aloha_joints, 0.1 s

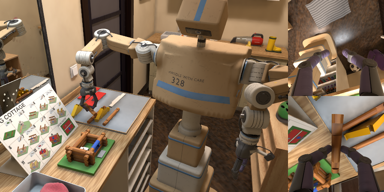R joints 62 102 -76 116 -75 -2 -50, 194 -548 117, 0 0 -100, -91 41 0, 16, tips 0 -16 145, 0 16 146. L joints 119 39 -119 111 -72 17 -35, 372 288 207, 0 0 -100, 97 -25 0, 29, tips 0 23 146, 0 -22 147. Torso joints 523. Base. Camera 1085 265 841, -78 -40 -48, -47 88 3
[2.085, 0.678, -2.078, 1.945, -1.265, 0.289, -0.614, 0.23, 0.000, 0.023, 0.146, 0.000, -0.022, 0.147, 1.085, 1.772, -1.328, 2.029, -1.301, -0.030, -0.878, 0.13, 0.000, -0.016, 0.145, 0.000, 0.016, 0.146, 0.523, 0.000, 0.000, 0.000]

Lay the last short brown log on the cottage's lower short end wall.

[2.087, 0.680, -2.077, 1.949, -1.266, 0.289, -0.611, 0.23, 0.000, 0.023, 0.146, 0.000, -0.022, 0.147, 1.091, 1.658, -1.260, 1.998, -1.379, -0.045, -0.924, 0.01, 0.000, -0.003, 0.140, 0.000, -0.003, 0.138, 0.523, 0.000, 0.000, 0.000]
